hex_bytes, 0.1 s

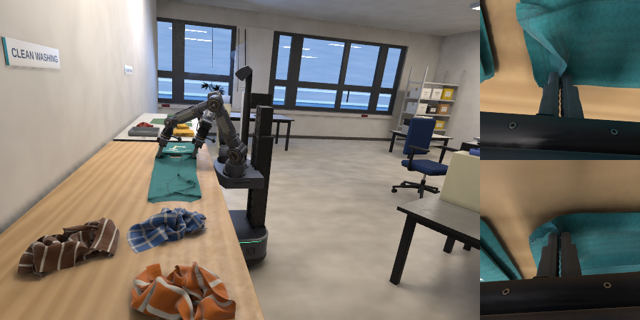R -275 483 1707, -33 94 -7, 20 0 -98, 2. L -492 482 1669, -33 94 -7, 20 0 -98, 2. Base. Camera 1318, 2 28 96, 100 -7 0

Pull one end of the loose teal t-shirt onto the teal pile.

7CC7D977E800800800FE27D17DF77A800800800FEB800800800
